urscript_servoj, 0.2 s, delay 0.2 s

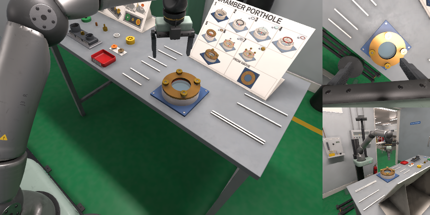R joints -23 44 -39 61 26 83 121, 669 42 199, 0 0 -100, 74 -67 0, 110. Torso joints 506. Base. Camera 174 -328 621, 50 41 -76, 66 -75 2
servoj([-0.4067, 0.7652, -0.6838, 1.0589, 0.4571, 1.4552, 2.1204])
rq_move(0)
set_torso([0.506])
set_base([0.000, 0.000, 0.0000])

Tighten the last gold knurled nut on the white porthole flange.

halt
